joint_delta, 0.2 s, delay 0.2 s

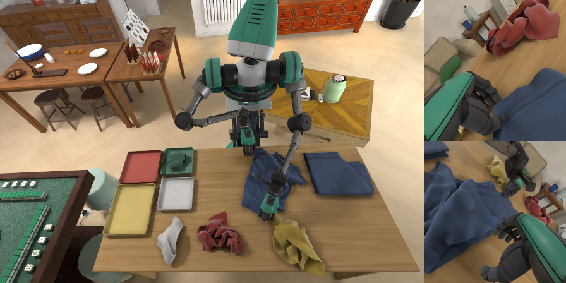R joints 60 39 -86 139 22 -94 83, 324 -18 123, 0 0 -100, 98 18 0, 61, tips 15 9 124, 21 85 125, 4 84 125, -12 85 122, -27 87 109. L joints 56 9 -55 49 41 -41 5, 662 18 19, 9 -5 -99, -88 47 -10, 25, tips 15 -26 125, 21 -65 125, 4 -66 125, -12 -64 122, -28 -67 109. Torso joints 286. Base. Camera 1022 -144 1108, -61 -8 -79, -1 100 -9

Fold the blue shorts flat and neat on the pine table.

R500500501499501501499500t500500500i500500500m501500501r500500500 L498499500495500507498486t501491499i500507500m500506500r500510500l500509500 B500500500
